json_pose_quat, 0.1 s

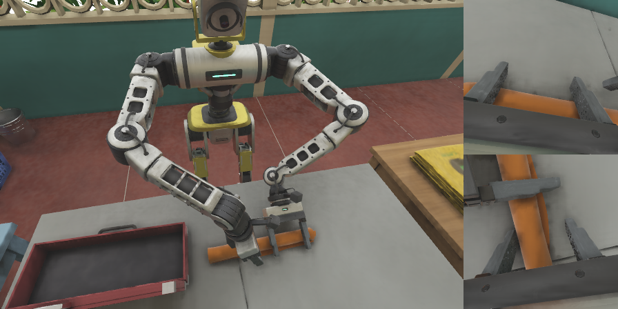R 562 12 27, 15 35 -93, 99 2 17, 64. L 579 116 30, 92 2 -39, 2 -100 0, 85. Base. Camera 735 -98 646, -65 13 -75, 18 98 2
{"right": {"position": [0.562, 0.012, 0.027], "rotation": [0.066, -0.676, -0.711, -0.181], "gripper": 0.064}, "left": {"position": [0.579, 0.116, 0.030], "rotation": [0.006, -0.832, -0.010, -0.554], "gripper": 0.085}, "base": [0.000, 0.000, 0.000]}

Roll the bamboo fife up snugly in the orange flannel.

{"right": {"position": [0.566, 0.012, 0.026]}, "left": {"position": [0.588, 0.116, 0.025], "rotation": [0.006, -0.834, -0.009, -0.552]}}
